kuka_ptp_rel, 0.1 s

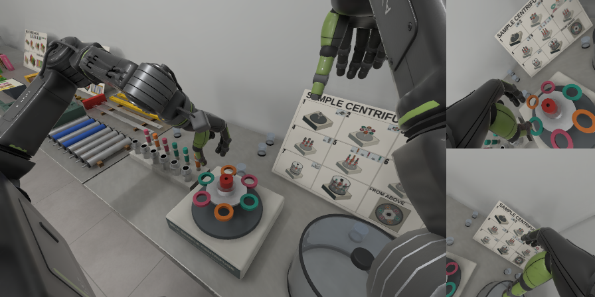R joints 131 34 -84 70 -89 99 -144, 520 -211 422, 0 0 -100, 100 0 0, 96, tips 15 -12 123, 21 106 124, 4 106 125, -13 107 122, -28 104 102. L joints 120 18 -90 108 83 -87 87, 429 -19 218, 0 0 -100, -100 8 0, 38, tips 16 -20 124, 23 -73 125, 6 -73 125, -10 -40 66, -21 -39 60. Torso joints 330. Base. Camera 164 -307 550, 57 54 -62, 67 -74 -3

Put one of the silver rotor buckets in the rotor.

L: PTP_REL {A1 -0.98, A2 3.27, A3 0.62, A4 1.70, A5 -0.27, A6 2.01, A7 -4.49}
L: GRIP(38.3)
